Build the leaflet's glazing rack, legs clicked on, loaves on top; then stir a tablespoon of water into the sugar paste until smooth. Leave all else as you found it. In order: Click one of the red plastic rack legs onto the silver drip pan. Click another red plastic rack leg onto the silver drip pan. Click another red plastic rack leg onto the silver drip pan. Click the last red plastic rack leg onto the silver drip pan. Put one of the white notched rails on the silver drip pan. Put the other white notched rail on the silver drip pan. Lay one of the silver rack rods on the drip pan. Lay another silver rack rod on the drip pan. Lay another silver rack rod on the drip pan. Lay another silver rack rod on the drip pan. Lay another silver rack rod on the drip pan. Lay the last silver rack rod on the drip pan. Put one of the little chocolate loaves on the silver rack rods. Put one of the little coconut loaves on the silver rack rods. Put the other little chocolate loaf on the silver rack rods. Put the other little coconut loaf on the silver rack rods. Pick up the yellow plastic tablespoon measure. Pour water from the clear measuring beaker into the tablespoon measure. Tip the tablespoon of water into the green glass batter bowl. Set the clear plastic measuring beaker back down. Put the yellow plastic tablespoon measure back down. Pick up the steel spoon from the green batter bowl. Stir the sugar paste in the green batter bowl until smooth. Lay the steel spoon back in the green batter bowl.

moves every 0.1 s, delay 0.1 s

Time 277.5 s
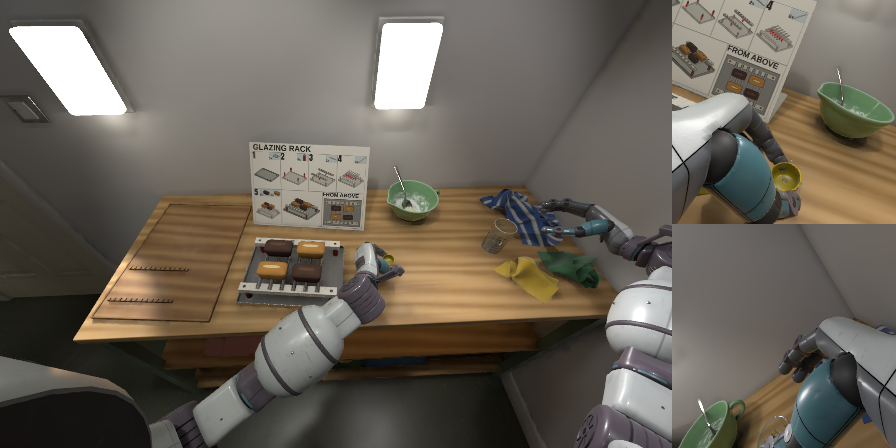C547 R658637379417535543545499589082t521506653i534609655m510609655e619639248 L541673361566565538549500413016t521468653i523418655m509444579e429662246

L499520500t501493499i501507499m500500501
L500510500t501496499i501504499m500501502
Lm500501504
Lm500501504
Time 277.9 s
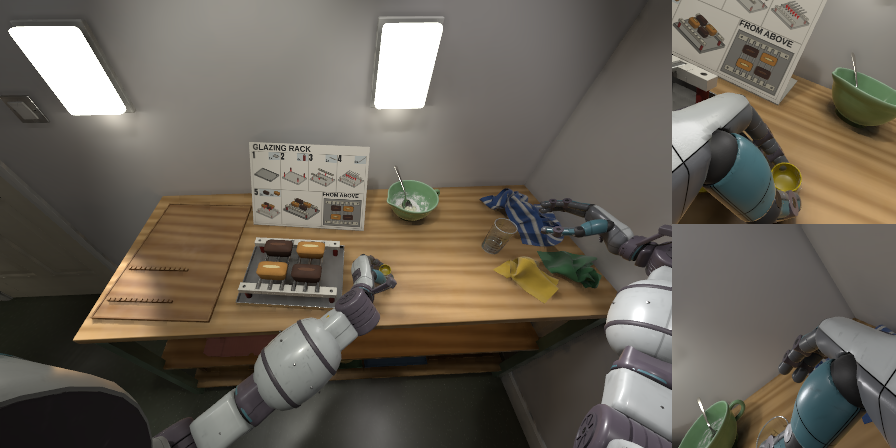C547 R658637379417535543545499589082t521506653i534609655m510609655e618639248 L541679360567564538550500413016t522468653i523418655m509445580e429662244

hold
L500501500t499496499m500500502
R499500501m499499500 Lt499497499
R493499505502497496500t500504500i500497500m499495500 Lt500499500i500502500m499500500
